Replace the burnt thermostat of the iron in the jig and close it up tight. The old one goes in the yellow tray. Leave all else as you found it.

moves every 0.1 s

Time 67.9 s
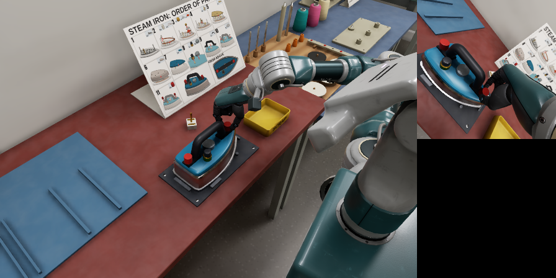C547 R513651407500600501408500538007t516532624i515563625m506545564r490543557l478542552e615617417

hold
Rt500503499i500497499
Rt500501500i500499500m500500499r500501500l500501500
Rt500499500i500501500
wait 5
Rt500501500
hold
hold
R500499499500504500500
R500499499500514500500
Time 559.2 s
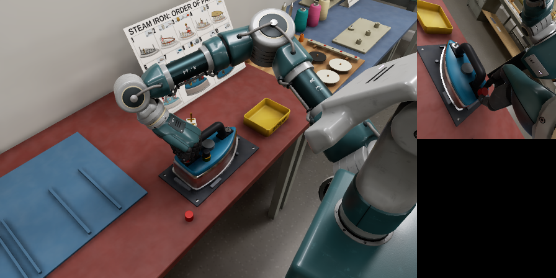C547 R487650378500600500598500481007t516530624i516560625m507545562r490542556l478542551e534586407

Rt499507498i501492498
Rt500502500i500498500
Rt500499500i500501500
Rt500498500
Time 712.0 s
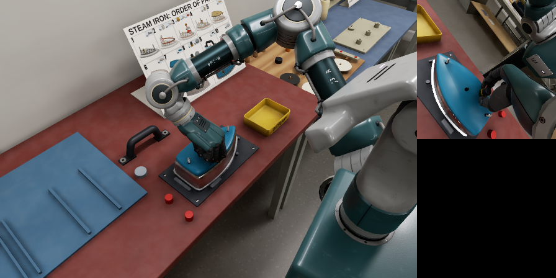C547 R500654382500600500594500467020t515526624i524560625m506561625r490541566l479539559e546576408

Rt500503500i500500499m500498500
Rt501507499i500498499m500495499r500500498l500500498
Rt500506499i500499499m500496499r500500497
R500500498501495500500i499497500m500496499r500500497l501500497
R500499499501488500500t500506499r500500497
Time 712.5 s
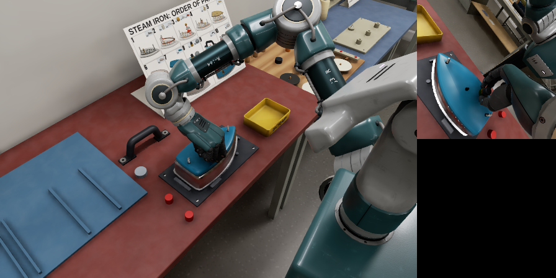C547 R500654382500600500595500470017t515528624i524560625m506560625r490541564l479539557e545576408

R500499499500483500500t500507498i499496499m500495498r500500497l501501498
R500499499500481501500t500508498r500500497l500500498e495497495
R500499499500481500500r500500497l500500498
R500499499500481500500l500500498
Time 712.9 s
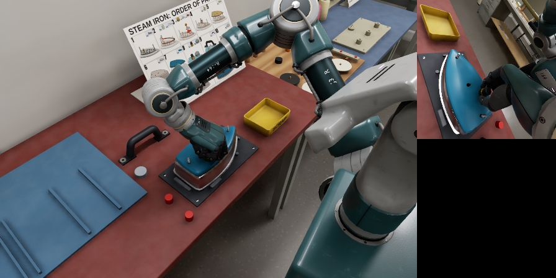C547 R500654382500600500600500496016t515528624i523559625m507560625r490541560l479539554e543575406

R500500499500481500500t500508498r500501497l500501498
R500500499501481500500l500501498
R500499499501482500500
R500499499500482500500t500509498m499495498r499501498l500501499
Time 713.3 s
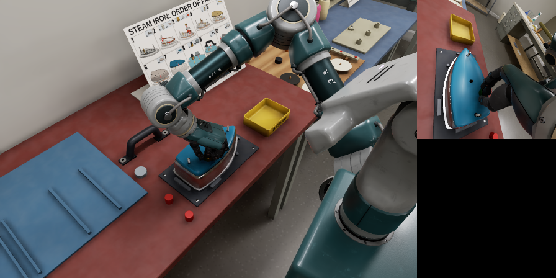C547 R500654382500600500597500525016t515529624i523559625m507560625r490541557l479540552e542575405

R500500499500481500500e500496498
R500500498500481500500i499496499l500501499
R500499498500481500500m500495498r500501499
R501499498500481500500
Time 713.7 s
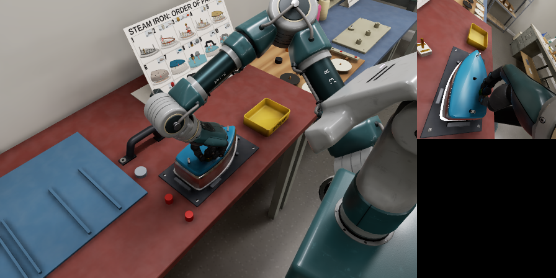C547 R500654382500600500586500551015t516529624i523559625m506560625r490542556l478542551e542573405

R501499498500481500500t499510498i499495498m500494498
R500499498500482500500t499510497
R500499499500482501500
R500499499500481501500e506497501
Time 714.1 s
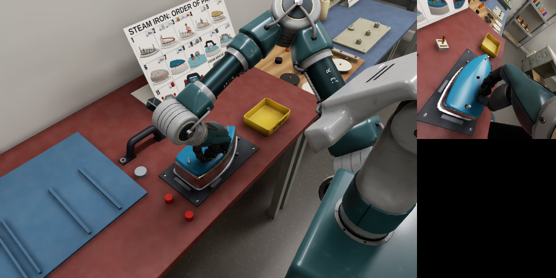C547 R500654382500600500568501573015t516529624i523559625m506559625r490543556l478542551e543573405

R501499499501481500500
R501499498501481500500
R500499499500481500500
R500499499500481500500
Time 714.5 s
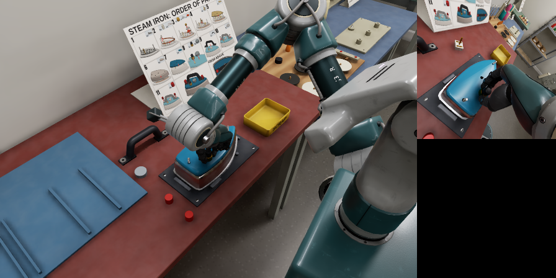C547 R500654382500600500545500590015t516529624i523559625m506559625r490543556l478542551e546572406

R500499499500486500500
Rt498507498i500497499m500497498
hold
Rm500497499
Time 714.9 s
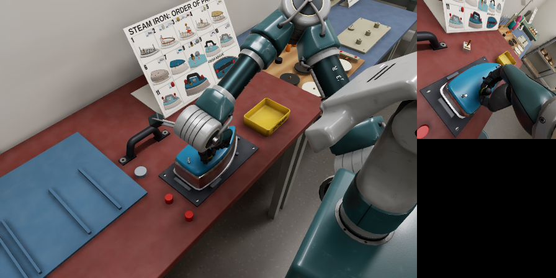C547 R500654383500600500533500594016t515528624i524559625m506559625r490543556l478542551e548572407

hold
R501499498500499500500t500504499i500499499m500498499
Rt501500500i499500500m500500499
Rt500499500i500501500m500501500
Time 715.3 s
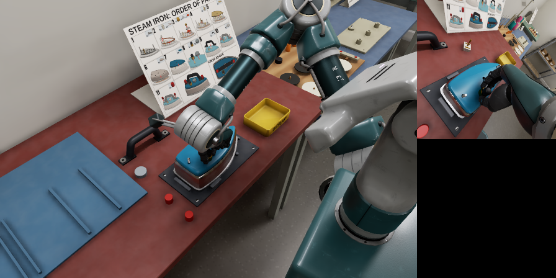C547 R500654382500600500532500595017t515528624i524560625m506560625r490543556l478542551e548572407

Rt500498500i500501500m500502500
Rt499498500i500502500m500502500
Rt499497500i500503500m500503500
R500500499t500497500i500507500m500507500r500499504l500499503
Rt500499500
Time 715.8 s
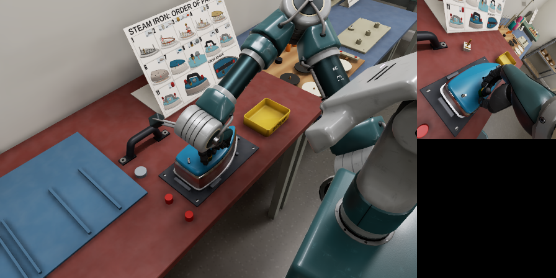C547 R500654382500600500532500595027t515524624i524566625m506566625r490542558l478541552e548572407

Rr500498507l501498506
Rm500502500
Rr500500503l500500503
Rr500500502l500500502
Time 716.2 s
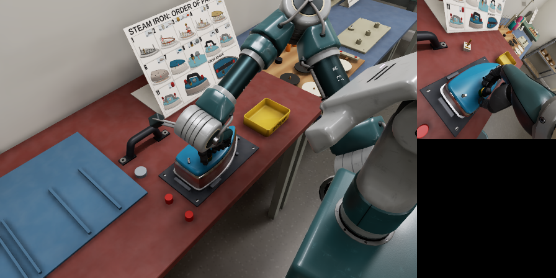C547 R500654382500600500532500595029t515524624i524568625m506569625r490541564l478540557e548572407

R500500499500505500500r500500502l500500502
R500500499500512500500
R500499498500517500500r500500501e493499496
R501499498500519500500
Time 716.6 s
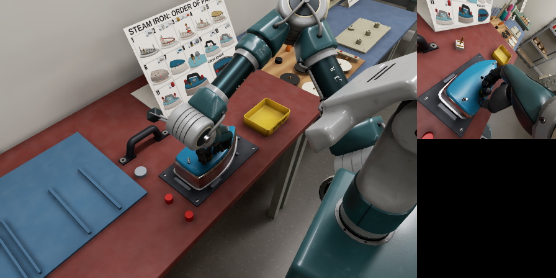C547 R500654382500600499550501587029t515524624i524568625m506569625r490541565l479539559e546572406

R501499498501519500500
R500500499501519500500
R500500499500519500500
R501500499500518500500
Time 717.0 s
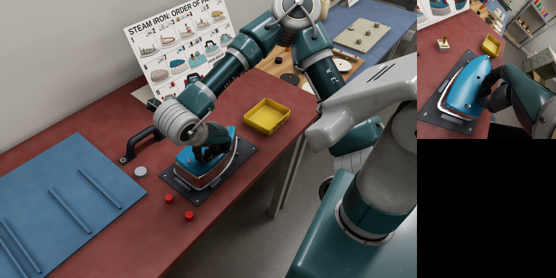C547 R500654382500600500572500569029t515524624i524568625m506569625r490541566l479539559e543573405

R501499499500518500500
R500499498500519500500e498500498
R500500498500519500500
R500499498500518500500
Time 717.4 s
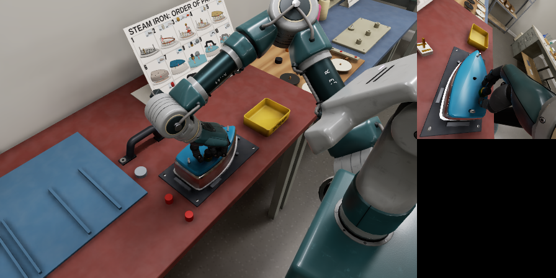C547 R500654382500600500589500546029t515524624i524568625m506569625r490541566l479539559e542573405

R501499499500518500500
R501500499500519500500
R500500498500519500500
R500500498500519500500
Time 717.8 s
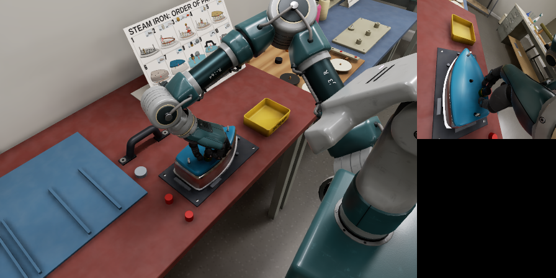C547 R500654382500600500598500520029t515524624i524568625m506569625r490541566l479539559e542575405

R500500498500519500500
R500500499500518500500e503500502
R500500499500518500500
R500499498500519500500
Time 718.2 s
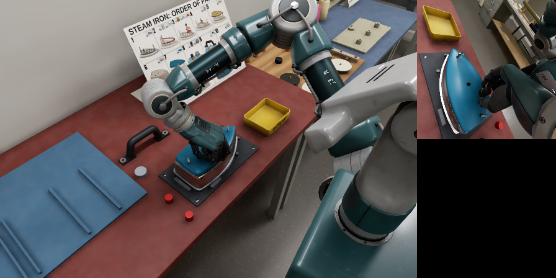C547 R500654382500600500600500491029t515524624i524568625m506569625r490541566l479539559e543575406

R501500498500519500500
R501500499500518500500
R500499499500514501500
R500499499500507501500
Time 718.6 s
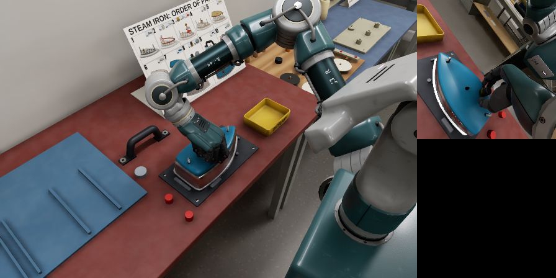C547 R500654382500600500595501468029t515524624i524568625m506569625r490541566l479539559e546576408

R501499498500502500500
hold
hold
R500500499t500504500i500496500m500496500
hold
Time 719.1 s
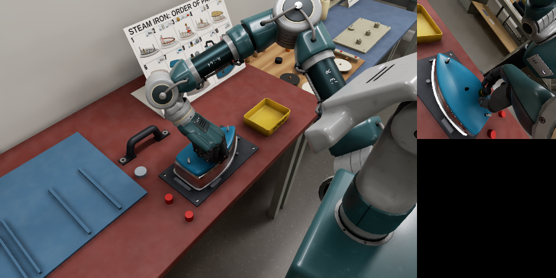C547 R500654382500600500595500468025t515526624i524566625m506567625r490541566l479539559e546576408

Rt500504500i500496500m500496500
Rt500504500i500496500m500495500
Rt500499500i500496500
Ri500496500m500495500
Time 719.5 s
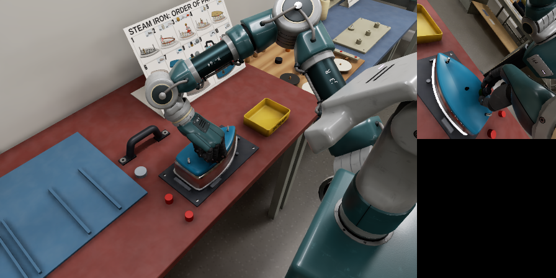C547 R500654382500600500595500468019t515527624i524561625m506562625r490541566l479539559e546576408

Ri500496500m500495500
Ri500496500m501500500
Rt500501500i499500500m500499500
Rt501506499i499499499m500497499
Rt501509498i499497498m500495498r500500497l500500497
Rt501507499i500497499m500496498
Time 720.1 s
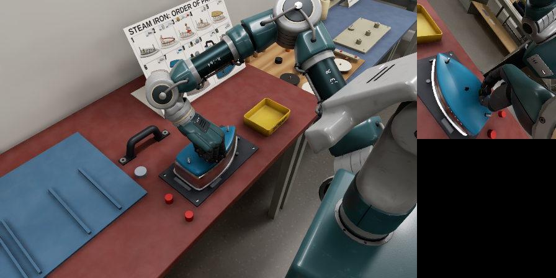C547 R500654382500600500595500468017t515528624i523560625m506560626r490541565l479539558e546576408

R500499499500496500500t500507498i500496499m500496498r500500497l501500497
R500499499500488500500r500500497l501501498
R500499499501483500500l501501498
R500499499501481500500i499497499r500500497l500500498e494496495
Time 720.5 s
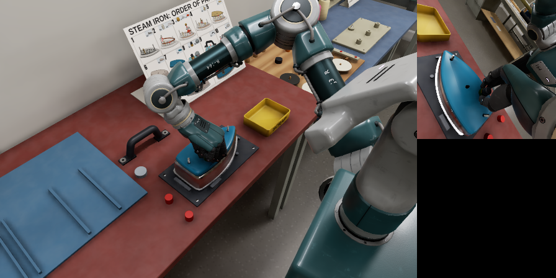C547 R500654382500600500598500482016t515529624i524559625m506560625r490541561l479540555e544576408

R500499499500481500500l500500498
R500499499500481500500r500501497l500500498
R500500499500481500500
R501500499500481500500
